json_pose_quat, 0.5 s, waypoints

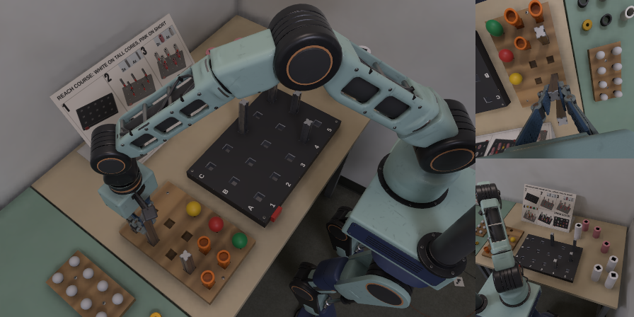R 475 402 135, 0 0 -100, -2 100 0, 19. Camera 84 574 929, 33 -46 -82, -80 -59 0
{"arm": {"position": [0.475, 0.402, 0.135], "rotation": [0.000, 0.010, -1.000, -0.001], "gripper": 0.019}}

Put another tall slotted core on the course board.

{"arm": {"position": [0.473, 0.392, 0.199], "rotation": [0.000, 0.009, -1.000, -0.002], "gripper": 0.000}}
